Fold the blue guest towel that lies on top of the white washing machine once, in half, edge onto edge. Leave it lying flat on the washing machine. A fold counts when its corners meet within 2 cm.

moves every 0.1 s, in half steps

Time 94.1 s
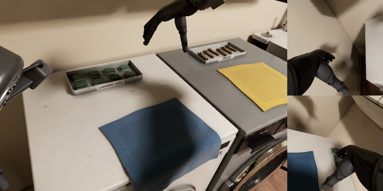C539 R520556368500600500405500531081t513490603i518589604m503590605r489590602l476588586e615526355 L450564287500600500595500469081t513510603i518411604m503410605r489410602l476412586e488515204

R502498497 L502498497
R496504495500494500500t500506501i500494501m500494500r500494500l500496502
R489512491500486500500t500511501i500489501m500488500r500488500l500491504
R480524487500474500500t500512501i500487501m500488500r500488500
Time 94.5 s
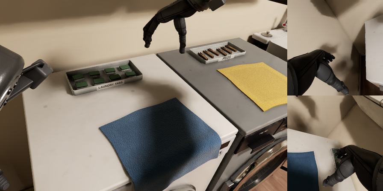C539 R518557368500600500404500527070t513498605i518580606m503581605r490581602l476581589e615527355 L450564287500600500595500469081t513510603i518411604m503410605r489410602l476412586e488515204

R473534482500464500500t500512500i500489500m500488500r500489500l500495502
R470540480500458500500t500506500i500498500m500499500r500495500l501495502
R467542478500454500500t501520499i500491500m500495500r500495500l501494502
R465544477502452501500t500503500i500497500
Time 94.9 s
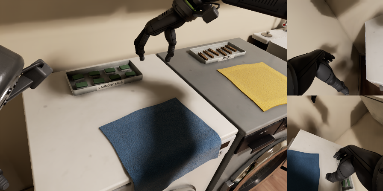C539 R513564365501600500400501503046t513514605i518570606m503574605r490572602l477575591e610534361 L450564287500600500595500469081t513510603i518411604m503410605r489410602l476412586e488515204

R464544479502452501500t500512499i500493500m500494500
R465546480500452500500t500493500i500502500m500498500
R467546478500452500500t500494500
R467546478499452502500
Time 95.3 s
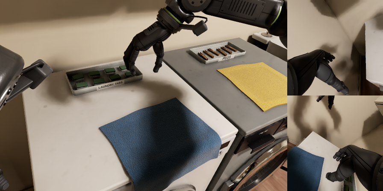C539 R507572362501600500403501475048t513510605i518570606m503570605r490571602l477573592e602540365 L450564287500600500595500469081t513510603i518411604m503410605r489410602l476412586e488515204

R467544478499452502500
R462550477499454502500
R459558475500460500500
R450574470500470500500
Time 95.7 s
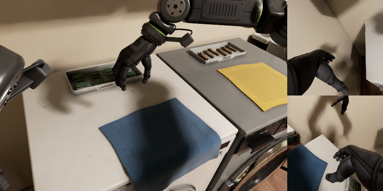C539 R500581358501600500413501451050t513508605i518571606m503570605r490571602l477573592e594537366 L450564287500600500595500469081t513510603i518411604m503410605r489410602l476412586e488515204

R441592466
R438606464
R439618465
R449616469501500503500
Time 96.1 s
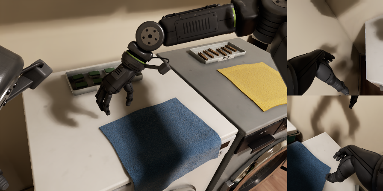C539 R490599353501600500415501447050t513508605i518571606m503570605r490571602l477573592e581534366 L450564287500600500595500469081t513510603i518411604m503410605r489410602l476412586e488515204

R462608475
R478590483
R488570490
R496546495
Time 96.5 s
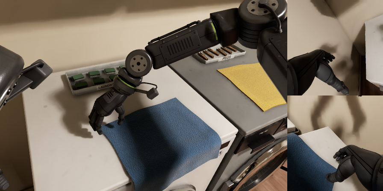C539 R485613351501600500416500446050t513508605i518571606m503570605r490571602l477573592e572538367 L450564287500600500595500469081t513510603i518411604m503410605r489410602l476412586e488515204

R499524497
hold
R502500497
hold
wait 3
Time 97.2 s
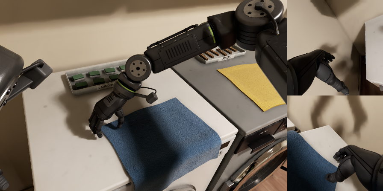C539 R485616351500600500415500447050t513508605i518571606m503570605r490571602l477573592e570539367 L450564287500600500595500469081t513510603i518411604m503410605r489410602l476412586e488515204

R502496497
hold
R503496495
hold
hold
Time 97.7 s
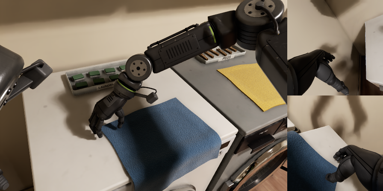C539 R486615350500600500415500447050t513508605i518571606m503570605r490571602l477573592e571539367 L450564287500600500595500469081t513510603i518411604m503410605r489410602l476412586e488515204

hold
R501500498
R504506498
R506512499
R506516499
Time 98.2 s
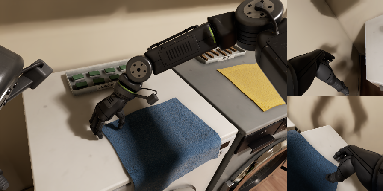C539 R486617350500600500415500447050t513508605i518571606m503570605r490571602l477573592e571539367 L450564287500600500595500469081t513510603i518411604m503410605r489410602l476412586e488515204

R504516498
R504514498
R504510498
R502508497
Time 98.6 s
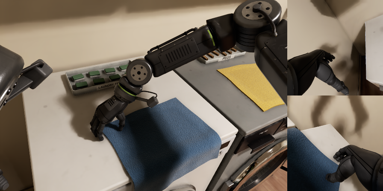C539 R486619350500600500415500447050t512509604i518571606m503570605r490571602l477573592e570540367 L450564287500600500595500469081t513510603i518411604m503410605r489410602l476412586e488515204

L501500498
hold
R503506499
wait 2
Rt501504501i500498500m500497500r500497500l500497500
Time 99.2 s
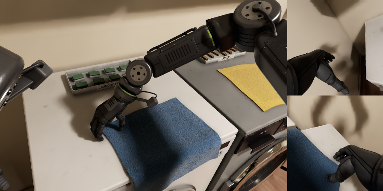C539 R486619350501600501415501447050t512508604i518571606m503570605r490571602l477573592e570540367 L450564287500600500595500469081t513510603i518411604m503410605r489410602l476412586e488515205

R504504501t501506501i500497500m500495500r500495500l500495500
R508504503t501505500i500497500m500495500r500495500l500495500
R509504504i500496500m500495500r500495500l500495500
R511504502t500504500i500495500m500495500r500495500l500495500
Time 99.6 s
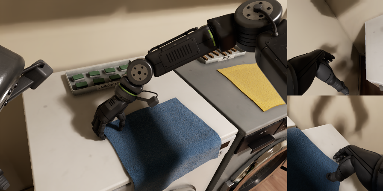C539 R487619351501600501415501447043t512511605i518568606m503565605r490566602l477568592e571540367 L450564287500600500595500469081t513510603i518411604m503410605r489410602l476412586e488515205

R509504501499500502500t500504500i500494500m500495500r500495500l500495500
R509504501t500504500i500494500m500495500r500495500l500495500
R511504502t500504500i500493500m500495500r500495500l500495500
R509504504t500504500i500493500m500494500r500495500l500495500
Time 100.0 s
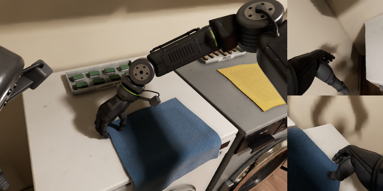C539 R488619351500600500415500447031t512516604i518560606m503559606r490559602l477560592e572541367 L450564287500600500595500469081t513510603i518411604m503410605r489410602l476412586e488515205

R509504504t501504500i500493499m500494499r500495500l500495500
R509504504t501504500i500492499m500494499r500495500l500495500
R511504502m500495500r500495500l500495500
R509502501t500503500i500495500m500496500r500494500l500495500
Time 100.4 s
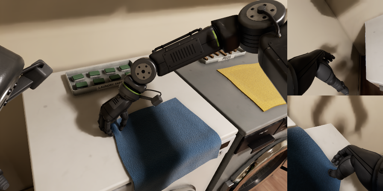C539 R489619352500600500415500447018t513522604i518552605m503551605r490553602l477554592e574541368 L450564287500600500595500469081t513510603i518411604m503410605r489410602l476412586e488515205

R509502501t500502501i500495500m500496500r500494500l500495500
R511504502t500502501i500494500m500495500r500494500l500495500
R511504502t500503501i500493500m500495500r500494500l500495500
R511504502t500503500i500493499m500495500r500494500l500495500
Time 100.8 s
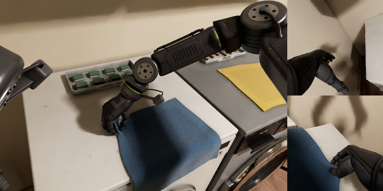C539 R490619353500600500415500447008t513526604i518548606m503546605r490545603l477548592e575542368 L450564287500600500595500469081t513510603i518411604m503410605r489410602l476412586e488515205

R511504502t500504500i500492498m500495500r500494500l500495500
R509504504i500492498m500495500r500495499l500494500
Rt499504501m500494500
Rt500504499i499495498m500497498
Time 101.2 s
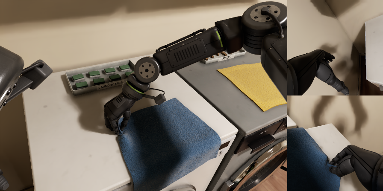C539 R491619353500600500415500447003t513528605i519545606m503542607r489540602l476541592e576542368 L450564287500600500595500469081t513510603i518411604m503410605r489410602l476412586e488515205

Rt501515495i498489496m501494497
R504506501t502523490i498484493m501491495
Rt502524490i498483493r500499500
hold
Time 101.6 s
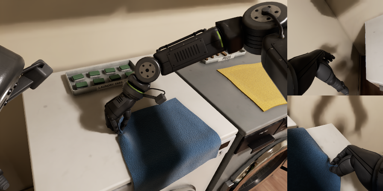C539 R491619354500600500415500447002t513529605i517544606m503542606r489539602l477540592e577542368 L450564287500600500595500469081t513510603i518411604m503410605r489410602l476412586e488515205

Rt503524490
hold
Ri498483493
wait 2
R489500502502502501500
R473492508503504502500t502525490
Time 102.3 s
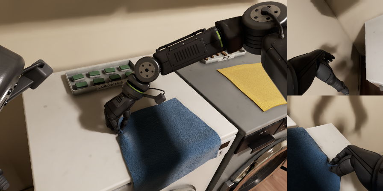C539 R491618354500600501415500447001t514528605i519544606m503541606r489539602l477540592e576542368 L450564287500600500595500469081t513510603i518411604m503410605r489410602l476412586e488515205

R447486518507508504500m501491496
R429480525510510507500
R411478530513512509500
R403480532516514508500t502526489m502491495
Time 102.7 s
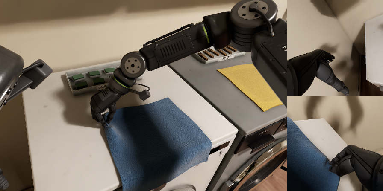C539 R478616359497600506412500452001t513528605i519543606m502540606r489539602l477540592e568540366 L449564287500600500595500469081t513510603i518411604m503410605r489410602l476412586e488515204

R396484534516516508500
R393488535516516508500
R399490534515514510500
R411494530513512509500e421514467
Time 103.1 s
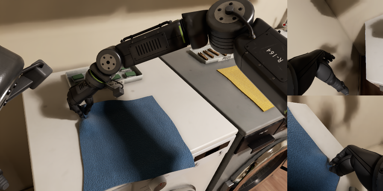C539 R463614365494599514409501459001t513528605i519543606m502540606r489539602l477540592e553540362 L450564287500600500595500469081t513510603i518411604m503410605r489410602l476412586e488515204

R430494523e429508465
R447496518e434498462
R466494511e449496469
hold
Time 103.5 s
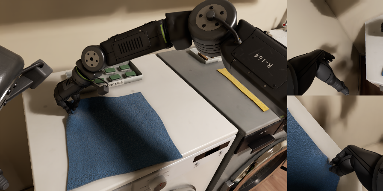C539 R452614369493598517407500462001t512528605i519543606m502540606r489539602l477540592e542540356 L450564287500600500595500469081t513510603i518411604m503410605r489410602l476412586e488515204

hold
hold
hold
hold
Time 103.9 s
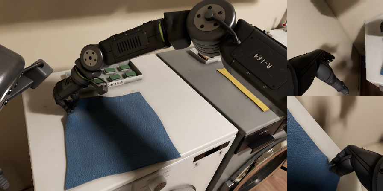C539 R452614369492598518407500462001t512528605i519543606m502540606r489539602l477540592e541539355 L450564287500600500595500469081t513510603i518411604m503410605r489410602l476412586e488515204

R494498501504506501500
R487496506508510503500
R478494512512516503500e478498483
R474492514514518504500e474500481
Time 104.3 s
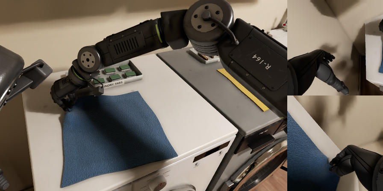C539 R449614371493597522405500468001t512528605i519543606m502540606r489539602l477540592e539539354 L450564287500600500595500469081t513510603i518411604m503410605r489410602l476412586e488515204

R476494515514518504500e473500480
R480494513511516505500e474500481
R488496507508510503500e481500485
R494496501e488504492
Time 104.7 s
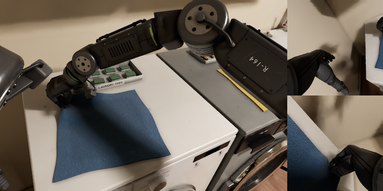C539 R446613373493596528403500476001t512528605i519543606m502540606r489539602l477540592e536538351 L450564287500600500595500469081t513510603i518411604m503410605r489410602l476412586e488515204

hold
hold
hold
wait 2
R510480499
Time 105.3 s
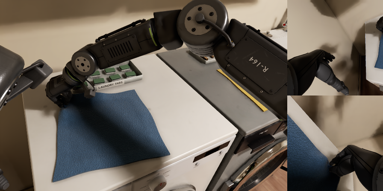C539 R446613373493595529403500476001t512528605i519543606m502540606r489539602l477540592e536538351 L450564287500600500595500469081t513510603i518411604m503410605r489410602l476412586e488515204

R518460502498500499500e521486512
R532438509496502499500e545482527
R548426517489502498500e561482535
R566422527485502497500
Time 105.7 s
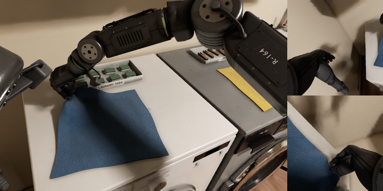C539 R451603375493596526403500477001t512528605i519543606m502540606r489539602l477540592e542534354 L450564287500600500595500469081t513510603i518411604m503410605r489410602l476412586e488515204

R581428537480500494500
R596446544477500495500
R603464547474500492500
R608490550474500492500
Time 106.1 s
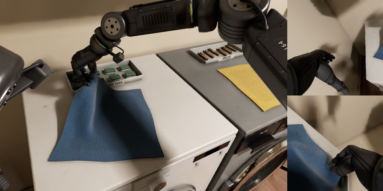C539 R466595383496599513403500477001t512528605i519543606m502540606r489539602l477540592e557533361 L450564287500600500595500469081t513510603i518411604m503410605r489410602l476412586e488515204

R607512549476500493500
R603538547480500494500
R592556542483500496500
R576570533e541540518
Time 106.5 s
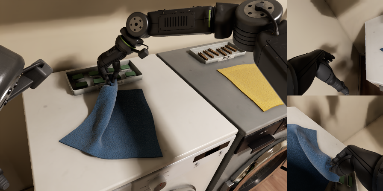C539 R481600389499600503403500477001t512528605i519543606m502540606r489539602l477540592e570540367 L450564287500600500595500469081t513510603i518411604m503410605r489410602l476412586e488515204

R560576525494500498500e527532510
R543570514e512526508
R529558507e506526506
R515536503
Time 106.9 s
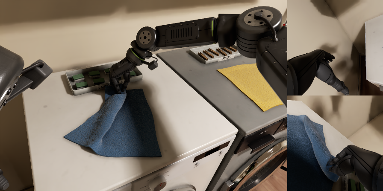C539 R489613393499600500403499477001t512528605i519543606m502540606r489539602l477540592e574545369 L450564287500600500595500469081t513510603i518411604m503410605r489410602l476412586e488515204

hold
R504504498
hold
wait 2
Rt503525490i497485493m502493495r500501500l500501500
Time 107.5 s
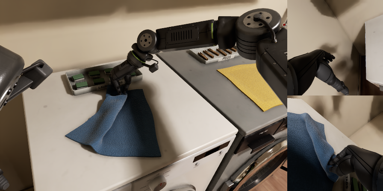C539 R490614393500600500403500477001t512528605i519543606m502540606r489539602l477540592e575546369 L450564287500600500595500469081t513510603i518411604m503410605r489410602l476412586e488515204

Rt502512496i498498499m501503499r499509501l497509502
R501496498t501492500i500518502m500519501r499522502l497520502
Rt501480500i500525500m499529500r500528501l501529500
Rt501476500i499522499m501523499r501518499
